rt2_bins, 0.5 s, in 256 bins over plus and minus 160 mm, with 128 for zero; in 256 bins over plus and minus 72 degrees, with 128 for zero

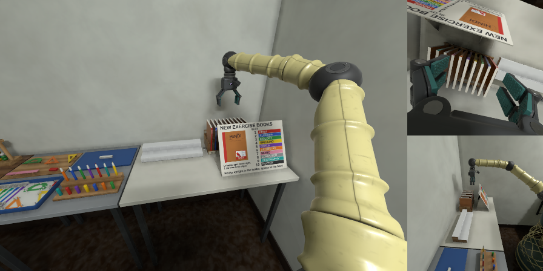R 811 -590 366, 0 -3 -100, 32 95 -3, 100. Base. Head -29 28. Camera 129 -45 607, 77 -43 -47, -48 -88 0

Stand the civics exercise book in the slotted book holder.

0 123 134 134 128 128 128 27 128 128 128 128 128
